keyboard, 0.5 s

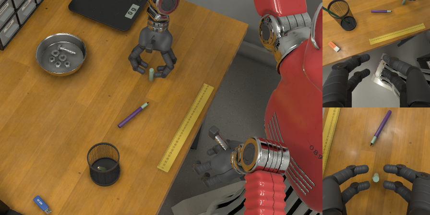R 23 1212 848, -10 91 -39, -97 0 25, 26, tips 18 -21 131, 18 21 131, -18 21 131, -18 -21 130. L 162 1084 501, -33 88 34, 72 0 69, 26, tips 18 21 147, 18 -21 147, -18 -21 147, -18 21 147. Camera 1257, 4 86 52, 100 -4 0

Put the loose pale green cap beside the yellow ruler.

R> a3 f22 s10
